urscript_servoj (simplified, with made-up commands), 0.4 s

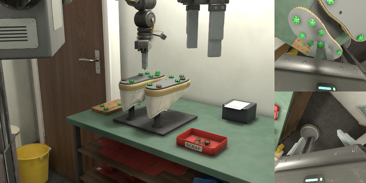R joints -26 141 16 119 -50 29 150, 437 -408 440, 0 0 -100, 0 -100 0, 110. L joints 102 58 -116 108 -73 1 121, 461 420 253, -1 0 -100, -31 -95 0, 21. Torso joints 909. Camera 245 -949 508, 13 96 -26, 99 -13 -2
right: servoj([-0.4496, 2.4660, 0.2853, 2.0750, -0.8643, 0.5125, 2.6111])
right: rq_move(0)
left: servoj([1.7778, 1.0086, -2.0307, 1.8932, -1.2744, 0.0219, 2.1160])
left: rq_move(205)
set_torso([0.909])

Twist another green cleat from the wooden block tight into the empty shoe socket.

right: servoj([-0.4532, 2.4647, 0.2857, 2.0774, -0.8623, 0.5077, 2.6133])
left: servoj([1.7405, 0.7553, -2.0260, 1.6521, -1.2305, 0.1022, 2.1471])
left: rq_move(255)
set_torso([0.911])
